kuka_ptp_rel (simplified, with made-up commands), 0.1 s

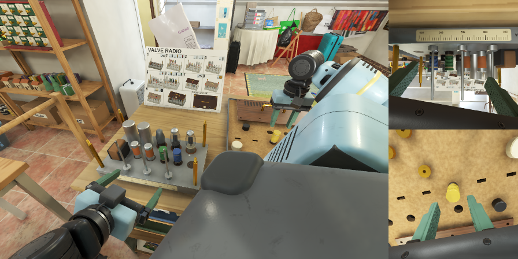R joints -49 52 90 115 87 -104 52, 174 -629 954, 0 0 -100, 91 42 0, 46. L joints 109 14 -98 118 -155 41 -129, 411 -169 950, 33 -83 -46, 94 26 20, 110. Torso joints 401. Base. Head -55 40. Camera 165 -70 1315, 44 -63 -64, -82 -57 0

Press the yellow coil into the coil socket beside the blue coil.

R: PTP_REL {A1 0.12, A2 -0.27, A3 -1.31, A4 -0.10, A5 -0.66, A6 1.06, A7 -0.31}
